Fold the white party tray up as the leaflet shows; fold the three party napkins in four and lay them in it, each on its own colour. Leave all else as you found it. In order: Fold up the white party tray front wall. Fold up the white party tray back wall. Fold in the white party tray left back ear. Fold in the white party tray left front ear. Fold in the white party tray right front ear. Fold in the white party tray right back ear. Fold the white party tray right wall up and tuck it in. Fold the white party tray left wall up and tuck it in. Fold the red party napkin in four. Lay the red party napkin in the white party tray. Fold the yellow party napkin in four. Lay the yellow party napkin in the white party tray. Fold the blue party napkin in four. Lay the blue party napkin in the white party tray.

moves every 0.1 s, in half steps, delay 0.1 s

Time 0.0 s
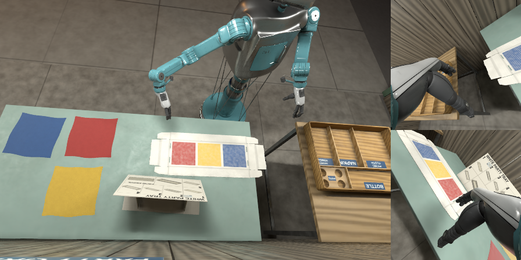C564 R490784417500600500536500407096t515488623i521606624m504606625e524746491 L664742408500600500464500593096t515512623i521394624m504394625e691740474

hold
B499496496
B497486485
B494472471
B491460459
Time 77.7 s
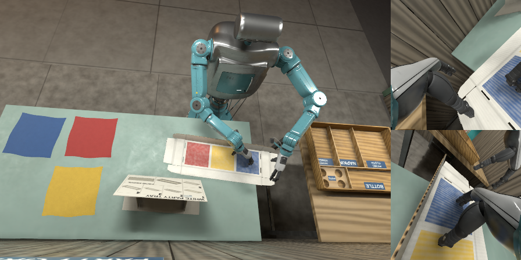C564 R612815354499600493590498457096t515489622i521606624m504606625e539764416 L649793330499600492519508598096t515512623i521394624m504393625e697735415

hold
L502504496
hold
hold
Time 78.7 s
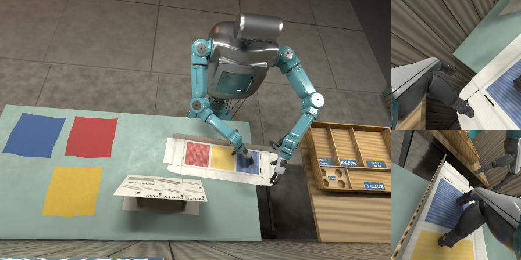C564 R612815354499600493590498457096t515489622i521606624m504606625e539764416 L648794327498600491518509598096t515512623i521394624m504393625e695736414

Rm502498501
Lt511493502i500495498m500499500
Lt541469500i502485493m500490498
Lt559439484i504470481m500476494
Lt546416464i505471479m500462483
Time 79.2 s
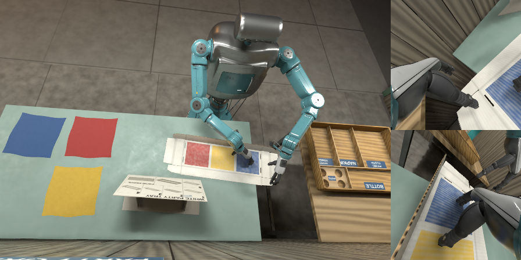C564 R612815354499600493590498457096t515489622i521606624m504606625e539764416 L648794327498600491519509598095t542496625i522385620m504387624e695736414

Lt504413453i504476478m500466480
Li502489488m500483488
Lt480470481i501495495m500491492
Li500503502m500498498
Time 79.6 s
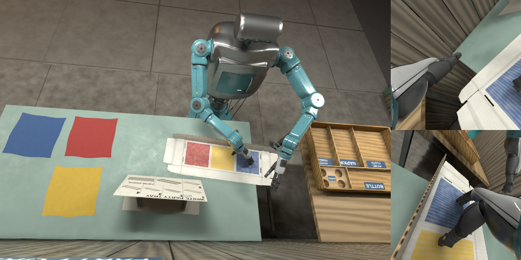C564 R612815354499600493590498457096t515490622i521606624m504606625e539764416 L648794327498600491519509598033t565403579i526359601m504351606e695736414

Lt497498498i498524513m501513509
Rm502498502 Lt503503502i497547511m501542516
Lt505505504i497549502m501553510
Lt505506504i499535492m500549496
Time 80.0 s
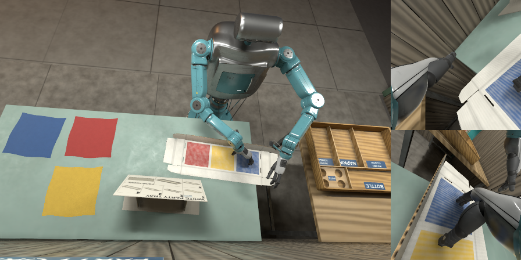C564 R612815354499600493590498457096t515490622i521606624m504606625e539764416 L648794327498600491519509598000t560400576i524395614m505377619e695736414

hold
hold
Li500502499m500504498
hold
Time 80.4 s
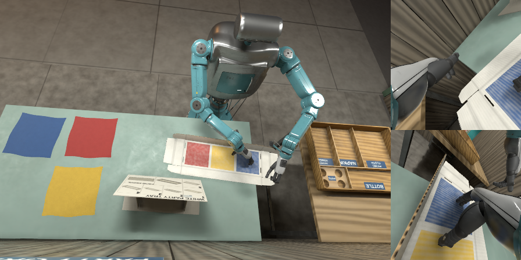C564 R612815354499600493590498457096t515490622i521606624m504606625e539764416 L648794327498600491519509598000t564405579i523419605m505415611e695736414

Rm502498503
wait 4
Rm502498501
hold
hold
hold
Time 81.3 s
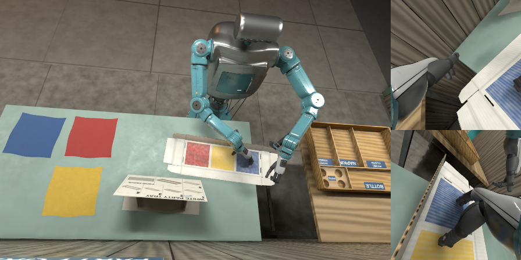C564 R612815354499600493590498457096t515490622i521606624m504606625e539764416 L648794327498600491519509598000t564405580i523420605m505416611e695736414

hold
hold
hold
Rm502498501
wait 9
Rm502497502
hold
hold
hold
hold
hold
Rm502497503
hold
hold
hold
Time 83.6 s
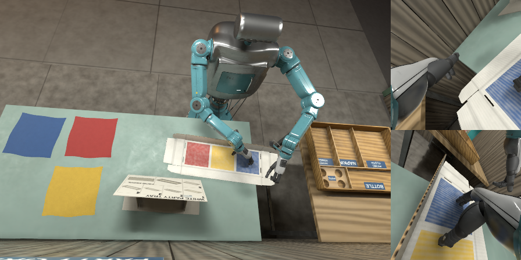C564 R612815354499600493590498457096t515490622i521606624m504606626e539764416 L648794327498600491519509598000t564405580i523420605m505416611e695736414

hold
hold
hold
Rm501498501
hold
hold
hold
hold
hold
hold
hold
hold
Rm502497502
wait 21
Rm502497501
hold
hold
hold
hold
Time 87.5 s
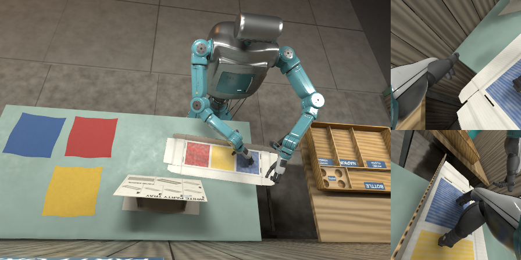C564 R612815354498600493590498457096t515490622i521606624m504607625e539764416 L648794327498600491519509598000t564405580i523420605m505416611e695736414

Rm502497502
hold
Rm502497503
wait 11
Rm502498501
hold
hold
hold
hold
L498508492
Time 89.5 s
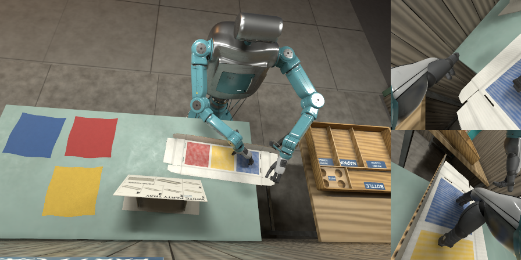C564 R612815354499600493590498457096t515490622i521606624m504607625e539764416 L648794327498600491519509598000t564405580i523420605m505416611e695736414

L496512486
L492518480502498502500
L492522478502498504500
Rm502497502 L492526478502498504500
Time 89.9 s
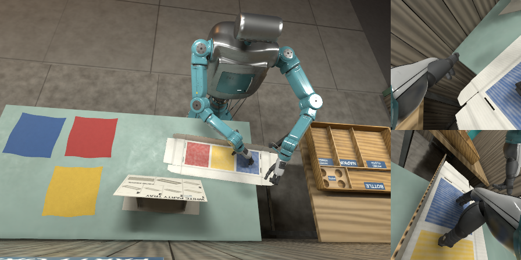C564 R612815354499600493590498457096t515490622i521606624m504607625e539764416 L647796325497600492518508598000t564405580i523420605m505416611e692736412

L494528478502500504500
L494528480502500504500
L494526480502498504500
L492526482502498504500
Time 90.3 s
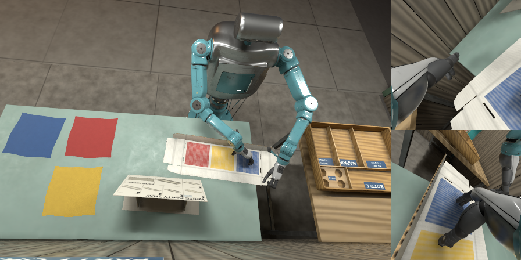C564 R612815354499600493590498457096t515490622i521606624m504606625e539764416 L645801321494600494517507598000t564405580i523420605m505416611e687739410

L492528484502498504500
L492528486502498504500
Rm502497503 L492526486502498504500
L492528488
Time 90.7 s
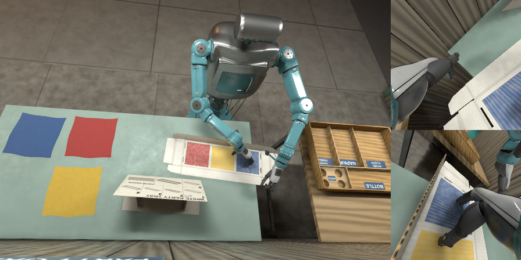C564 R612815354499600493590498457096t515490622i521606624m504606625e539764416 L643806318492600495516506599000t564405580i523420605m505416611e681742408

L494530490502498504500
L494532492
L492532494502500504500
L494536496
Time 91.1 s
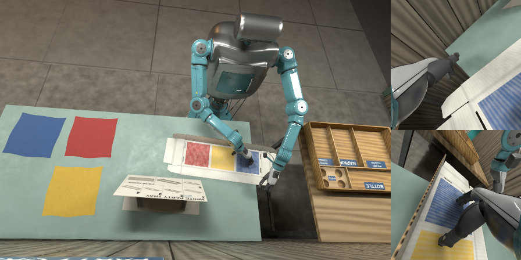C564 R612815354499600493590497457096t515490622i521606624m504606626e539764416 L641812317489599496515505599000t564405580i523420605m505416611e675745407

Rm502498501 L494538496502500502500
L494540498502500502500
L494538498502500502500
L496536498502500502500
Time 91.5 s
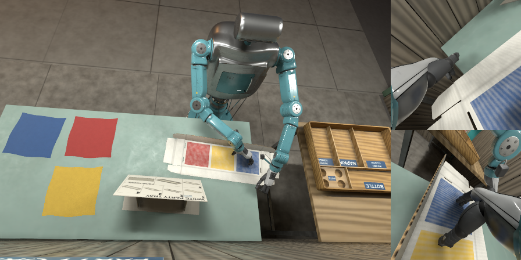C564 R612815354499600493590498457096t515490622i521606624m504606625e539764416 L640819317487599498515504599000t564405580i523420605m505416611e669748407

L496530498502500502500
L496524500504500502500
L498516502
L498508512506502500500
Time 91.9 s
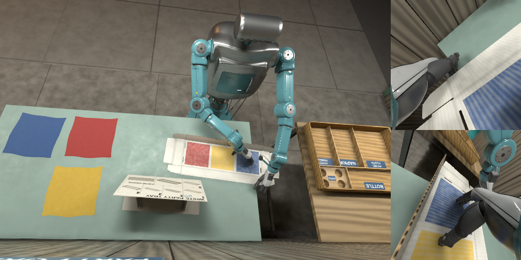C564 R612815354499600493590498457096t515490622i521606624m504606625e539764416 L639824318486599500515503599000t564405580i523420605m505416611e660750407

L502506522510502498500
L500504524
L500504518506500500500e540494504
L500502510
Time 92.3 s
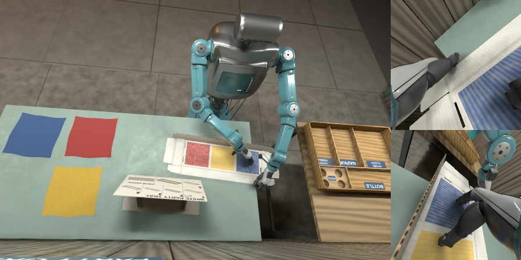C564 R612815354499600493590498457096t515490622i521606624m504607625e539764416 L638825322487599504516498599000t564405580i523420605m505416611e667751408

hold
hold
L502504498
hold
hold
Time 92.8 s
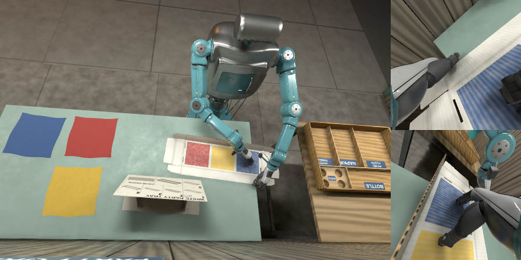C564 R612815354499600493590498457096t515490622i521606624m504607625e539764416 L638825323487599505516497599000t564405580i523420605m505416611e670750408

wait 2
L500500498
L500498498
L502494500
L502492500
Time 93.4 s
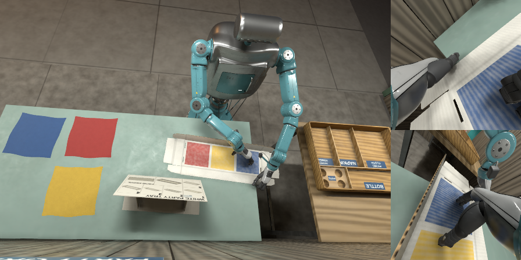C564 R612815354499600493590498457096t515490622i521606624m504607625e539764416 L638824324487599505516497599000t564405580i523420605m505416611e670750408

L502490500
L502486498
L500484498
L500484498
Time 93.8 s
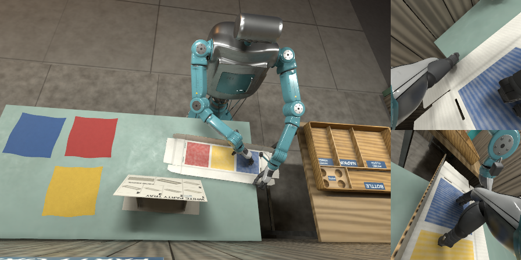C564 R612815354499600493590498457096t516490622i521606624m505606625e539764416 L639822324487599506516496599000t564405580i523418606m505416611e673749408

L500482498i500503499
L502482498i500503498
Rm501497502 L502480500i500504498
L500480500i500504497
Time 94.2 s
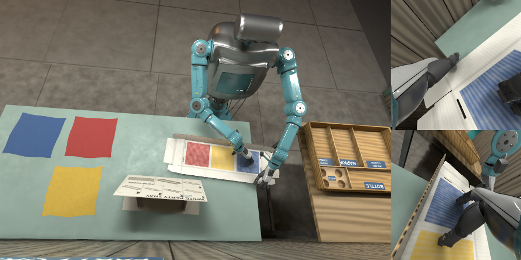C564 R612815354499600493590498457096t516489622i521606624m505606625e539764416 L639820325488599507515495599000t564405580i523417606m505416611e675747408

Rm499498502 L500478500
L498478500i500505497
L498478502
L498478502i500506497
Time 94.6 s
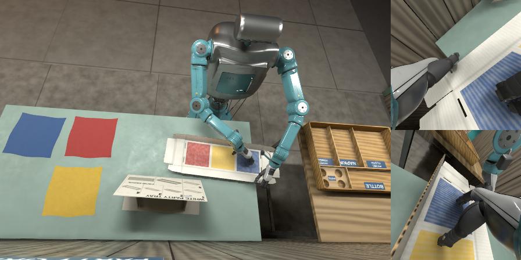C564 R612815354500600493590497457096t516489622i521606624m506606625e539764416 L639818326488599508515494599000t564405580i523417605m505416611e678746409

Rm498498502 L498480502
L496484502
Li501508496
Rm497498502 Li501509496
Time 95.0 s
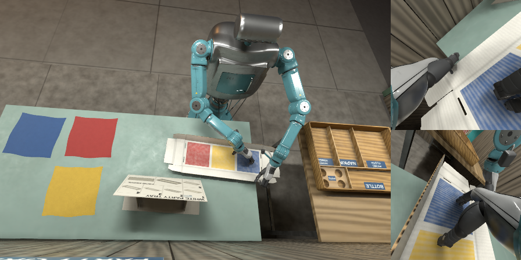C564 R612814355500600493590497457096t517489622i521606624m506606625e539765416 L639816327488599508515494599000t564405580i522416606m505416611e680745409

Li501510495
Li501511495
hold
Rm497498502 Li501512495
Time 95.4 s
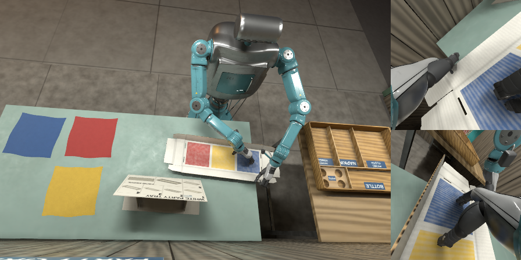C564 R612814355500600493591497458096t517489622i521606624m505606625e539765416 L639816327488599508515494599000t564405580i523416606m505416611e680745409

Li501512494
Rm496499502
Rt502504501 Li500512494
Li500512494
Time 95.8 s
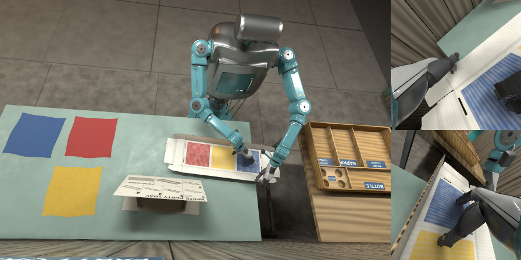C564 R612814355500600493591497458096t516489622i521606624m505606625e539765416 L640816327488599508515494599000t564405580i524418605m505416611e680745409

hold
Li500512494
hold
Rm496500502
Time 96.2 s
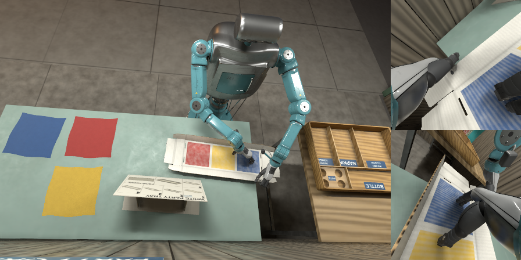C564 R613815355500600493591497458096t516489622i521606624m505606625e539765416 L640816327488599507515494599000t564405580i524419605m505416611e680745409

hold
hold
hold
Li499511494
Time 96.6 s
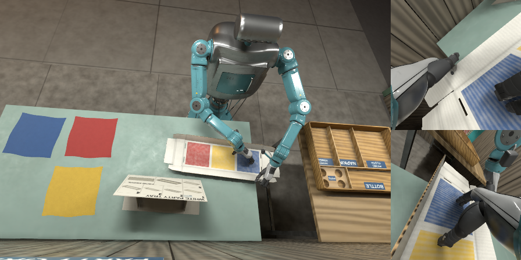C564 R613815355500600493591497458096t516489622i521606624m504606625e539764416 L640816327488599507515495599000t564405580i523420605m505416611e680745409

hold
hold
Rm496500501 L496490498
Li501510495
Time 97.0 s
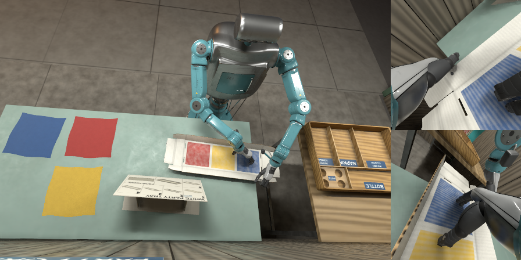C564 R613815355500600493591497458096t516489622i521606624m504606625e539764416 L639816327487599507515495599000t564405580i522420604m505416611e680745409

hold
Li501509495
hold
Rm496501502
hold
Li500508495
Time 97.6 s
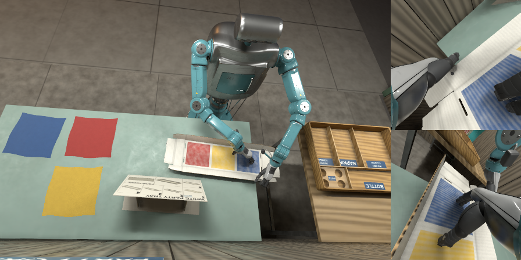C564 R613815355500600494591498458096t516489622i521606624m504606625e539764416 L639816327487599507515495599000t564405580i523421604m505416611e680745409

hold
hold
Li500508496
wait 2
L496488500496502500500
R488540504 L496486502496502498500i500508496
L496484504496502498500
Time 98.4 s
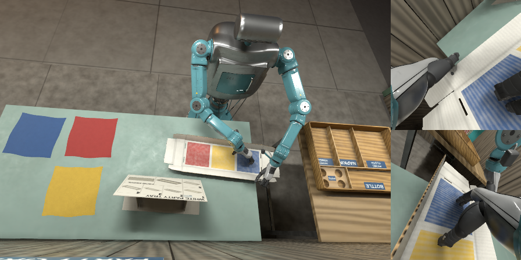C564 R612815355500600494591498458096t516489622i521606624m504606625e539764416 L639816327488599507515494599000t564405580i523420605m505416611e680745409

L496482508494502496500i500508496
L494482510494502494500
Rt503503501m496501501 L494482510494502494500
L494482510496502496500
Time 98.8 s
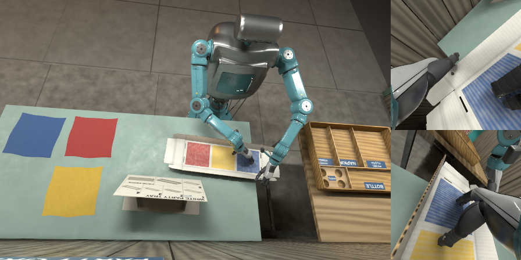C564 R612815355500600494591498458096t516490622i521606624m504606625e539764416 L640814329492599507515495599000t564405580i523419605m505416611e682744410

L492482512496502496500
L492484512496502496500i501509495
L492486512494502496500
Rm496502501 L490488512496502496500
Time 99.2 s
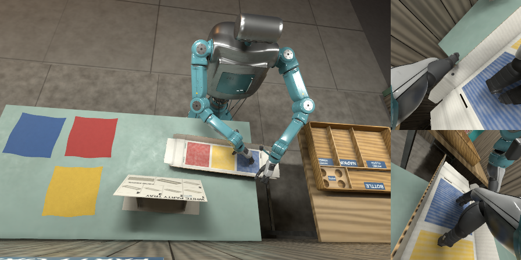C564 R613815355499600494591498458096t516489622i521606624m504606625e539764416 L640812331497600506514495599000t564405580i523419605m505416611e684743410

L490492514496504496500
L488494514496504498500
L488496516
L486498516498502498500
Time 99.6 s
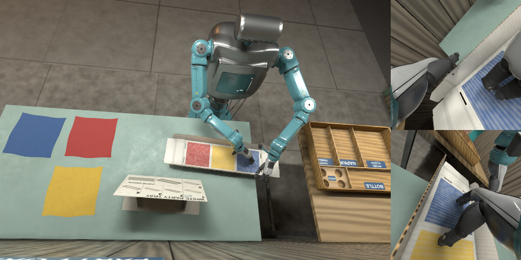C564 R612815355499600494591498458096t516490622i521606624m504606625e539764416 L640811333500600504514496599000t564405580i523419605m505416611e686742411

L488502518
Rm497502501 L488504518i500510496
L490506518i500510496
L488506516
